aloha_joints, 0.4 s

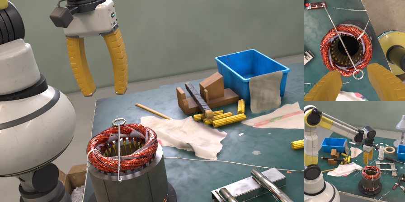R joints 94 10 126 0 90 -124, 3 -438 276, 0 0 -100, -51 86 0, 45. Torso joints 134. Camera -391 -942 543, 64 63 -43, 64 -76 -15
[1.633, 0.169, 2.206, 0.002, 1.576, -2.167, 0.41, 0.134]

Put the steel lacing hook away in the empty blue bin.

[1.665, 0.307, 2.331, 0.007, 1.570, -2.436, 0.40, 0.134]
